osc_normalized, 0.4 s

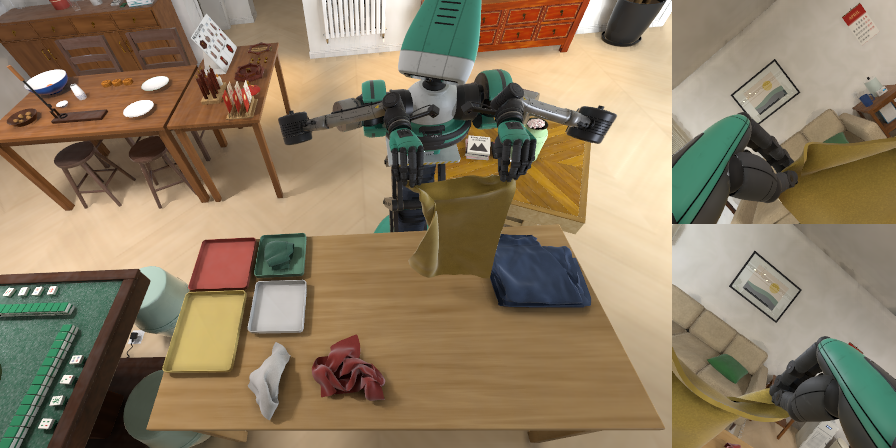R 478 -125 509, 64 7 -77, 76 8 64, 0, tips 16 44 124, 22 48 125, 4 52 127, -13 47 122, -28 49 110. L 479 90 509, 64 -9 -76, -76 10 -64, 2, tips 15 -38 125, 18 -55 127, 4 -55 127, -13 -47 122, -28 -49 109. Base. Camera 1069 -267 1108, -61 -8 -79, -1 100 -9

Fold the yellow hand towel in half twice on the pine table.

[0.000, 0.000, 0.000, 0.000, 0.000, 0.000, 1.00, 0.000, 0.000, 0.000, 0.000, 0.000, 0.000, 0.000, 0.000, 0.000, 0.000, 0.000, 0.000, 0.000, 0.000, 0.000, 0.000, 0.000, 0.000, 0.000, 0.000, 0.000, 1.00, 0.000, 0.000, 0.000, 0.000, 0.000, 0.000, 0.000, 0.000, 0.000, 0.000, 0.000, 0.000, 0.000, 0.000, 0.000, 0.000, 0.000, 0.000]
